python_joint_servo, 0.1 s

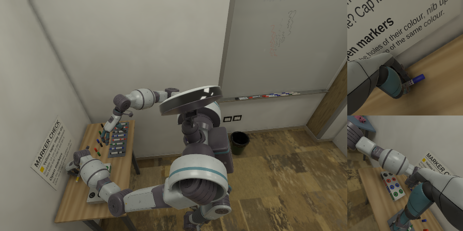R joints 59 57 -34 126 72 -78 8, 582 -198 1105, 1 0 -100, 70 71 0, 119, tips 21 -14 152, 34 130 154, 9 130 155. L joints 67 2 -50 57 8 -71 55, 899 -59 828, 0 1 -100, -98 -20 0, 9, tips 21 -42 153, 34 -70 155, 9 -72 154. Torso joints 525. Base. Camera 60 561 2056, 11 -71 -69, -99 -11 -5
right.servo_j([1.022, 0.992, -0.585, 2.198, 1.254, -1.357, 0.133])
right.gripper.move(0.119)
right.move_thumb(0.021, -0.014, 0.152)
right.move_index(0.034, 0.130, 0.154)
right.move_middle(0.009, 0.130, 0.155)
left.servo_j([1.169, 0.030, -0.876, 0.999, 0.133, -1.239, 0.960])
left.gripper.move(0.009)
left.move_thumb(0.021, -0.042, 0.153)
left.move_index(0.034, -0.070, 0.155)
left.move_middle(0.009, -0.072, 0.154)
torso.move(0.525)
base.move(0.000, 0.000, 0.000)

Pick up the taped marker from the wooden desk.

right.servo_j([1.021, 0.992, -0.586, 2.197, 1.254, -1.357, 0.132])
right.move_thumb(0.021, -0.013, 0.152)
right.move_middle(0.008, 0.130, 0.155)
left.servo_j([1.175, 0.033, -0.871, 1.014, 0.138, -1.259, 0.952])
left.gripper.move(0.000)
left.move_thumb(0.023, -0.058, 0.148)
left.move_index(0.032, -0.061, 0.152)
left.move_middle(0.008, -0.065, 0.151)
